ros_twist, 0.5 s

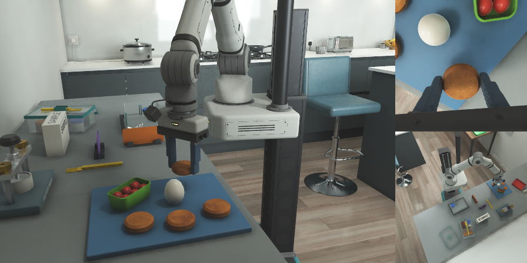R 276 557 65, 0 0 -100, 77 -63 0, 55. Base. Camera 291 1267 383, -7 -95 -32, -100 7 -2

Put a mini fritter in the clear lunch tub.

twist: {linear: {x: 0.021, y: -0.113, z: 0.100}, angular: {x: 0.01, y: 0.01, z: -0.02}}
gripper: {position: 0.054}
cmd_vel: {linear: {x: 0.000, y: 0.000}, angular: {z: 0.000}}
